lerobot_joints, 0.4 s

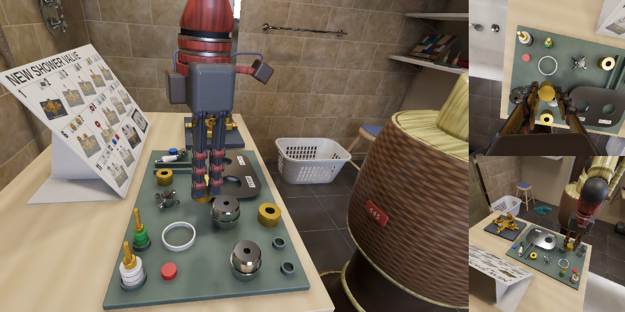R joints 0 16 34 90 0 40 -10, 596 0 145, 1 0 -100, 16 -99 0, 33. Torso joints 258. Camera 631 310 372, -23 -83 -51, -97 22 8
{"j1.pos": 0.2, "j2.pos": 16.1, "j3.pos": 34.1, "j4.pos": 89.6, "j5.pos": 0.2, "j6.pos": 39.5, "j7.pos": -9.7, "grip.pos": 25, "t1.pos": 257.6}

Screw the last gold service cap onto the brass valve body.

{"j1.pos": 6.2, "j2.pos": 15.9, "j3.pos": 34.1, "j4.pos": 89.7, "j5.pos": -0.1, "j6.pos": 39.7, "j7.pos": -31.9, "grip.pos": 21, "t1.pos": 257.6}
